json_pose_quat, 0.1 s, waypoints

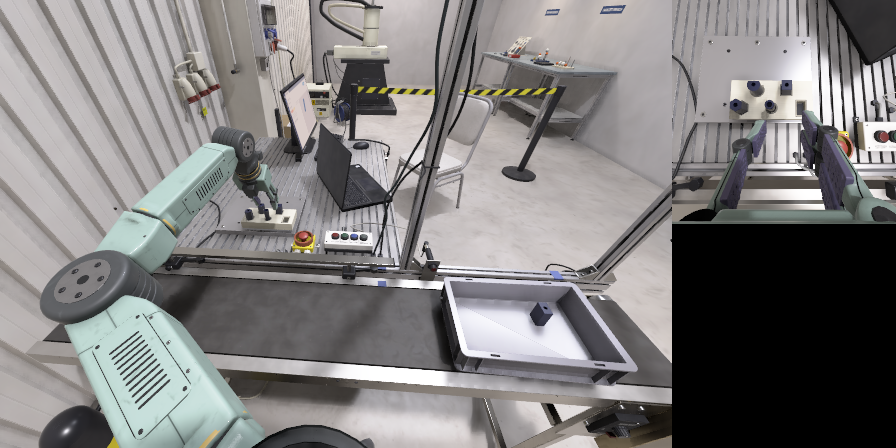R 926 28 145, 41 -14 -90, -32 -95 1, 45. Base. Camera 239 -21 580, 75 -19 -63, -25 -97 0
{"arm": {"position": [0.926, 0.028, 0.145], "rotation": [0.039, 0.963, -0.155, 0.218], "gripper": 0.045}, "base": [0.000, 0.000, 0.000]}

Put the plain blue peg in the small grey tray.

{"arm": {"position": [0.955, 0.046, 0.112], "rotation": [0.034, 0.963, -0.152, 0.219]}}
